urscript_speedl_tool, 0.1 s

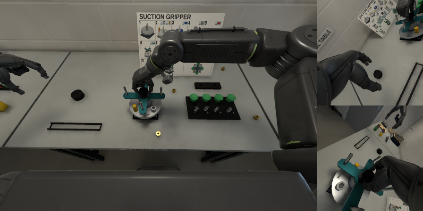R -58 360 297, 3 100 0, -100 3 5, 19, tips 12 19 104, 13 63 105, 6 36 61, -8 34 54, -18 33 49. L -397 270 258, 0 100 0, -42 0 -91, 64, tips 12 -1 105, 20 -78 105, 5 -78 105, -9 -34 56, -18 -33 50. Base. Head 0 57. Camera 492, 0 84 54, 100 0 0

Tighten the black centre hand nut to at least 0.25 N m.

speedl(in_tool([-0.001, 0.005, 0.002, -0.02, 0.01, 1.97]), a=5) # right
rq_move(244) # right
set_thumb([0.000, 0.000, 0.000]) # right
set_index([0.000, 0.000, 0.000]) # right
set_middle([0.000, 0.000, -0.013]) # right
set_ring([0.000, 0.000, 0.000]) # right
set_little([0.000, 0.000, 0.000]) # right
speedl(in_tool([0.000, 0.000, 0.000, 0.00, 0.00, 0.00]), a=5) # left
rq_move(51) # left
set_thumb([0.000, 0.000, 0.000]) # left
set_index([0.000, 0.000, 0.000]) # left
set_middle([0.000, 0.000, 0.000]) # left
set_ring([0.000, 0.000, 0.000]) # left
set_little([0.000, 0.000, 0.000]) # left
set_base([0.000, 0.000, 0.00])
set_head([0.00, 0.00])
